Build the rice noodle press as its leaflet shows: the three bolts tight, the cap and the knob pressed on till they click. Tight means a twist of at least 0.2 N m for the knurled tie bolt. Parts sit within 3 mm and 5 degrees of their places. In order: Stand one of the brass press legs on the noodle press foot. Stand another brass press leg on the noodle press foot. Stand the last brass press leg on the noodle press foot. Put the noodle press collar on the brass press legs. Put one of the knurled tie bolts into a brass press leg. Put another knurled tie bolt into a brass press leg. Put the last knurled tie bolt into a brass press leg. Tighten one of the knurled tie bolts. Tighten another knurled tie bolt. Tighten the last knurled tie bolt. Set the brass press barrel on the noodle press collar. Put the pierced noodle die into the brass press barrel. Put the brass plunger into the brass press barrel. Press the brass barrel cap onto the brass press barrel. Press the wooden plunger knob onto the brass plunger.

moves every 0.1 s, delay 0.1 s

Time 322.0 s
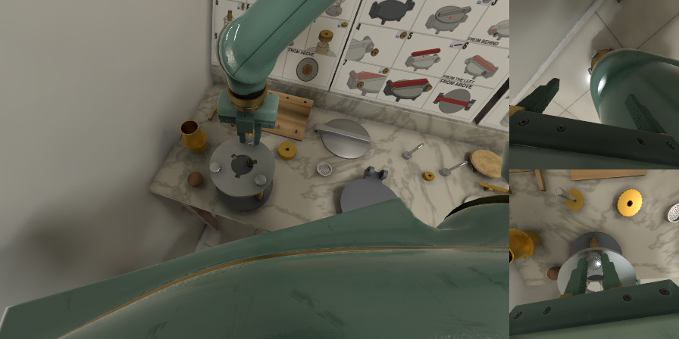C563 R497598317499600499598501479024e552496317 L441725229500600501597500526110e433607193 E485564

R500499499500539500500
R500499499500539500500
R500499499500539499500
R500499499500539499500
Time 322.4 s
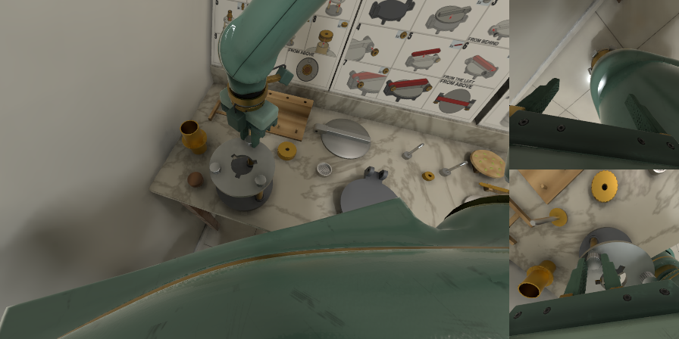C563 R498598317498600499571501430024e547491313 L441725229500600501597500526110e433607193 E485564

R500499499500534500500
R500499499500521500500
hold
hold
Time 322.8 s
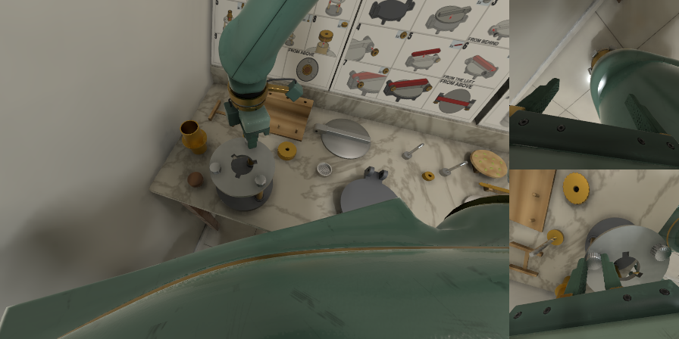C563 R498598317499600500532500405024e542487309 L441725229500600501597500526110e433607193 E485564

R500499499500500500514
hold
hold
R500500500
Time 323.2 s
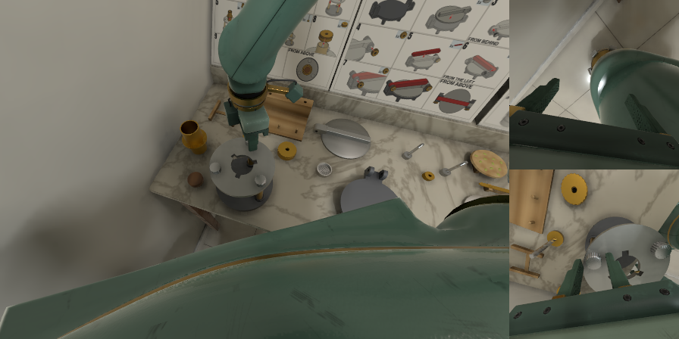C563 R497598316499600500531500405038e542486309 L441725229500600501597500526110e433607193 E485564

hold
hold
hold
R501500500500486500500
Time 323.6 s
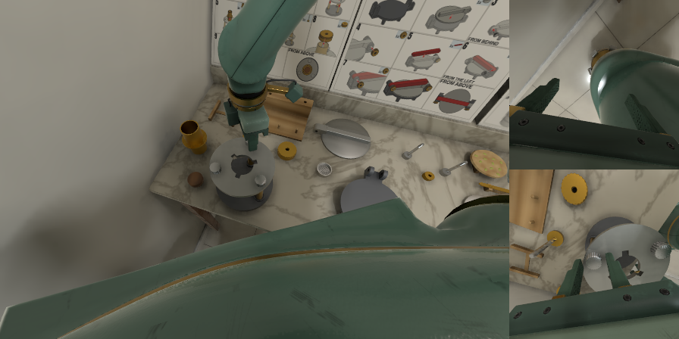C563 R497598316499600500531500405038e542487309 L441725229500600501597500526110e433607193 E485564

R501500500500463500500
R501500500500448500500
R501500500500444500500
R500500500500444500500
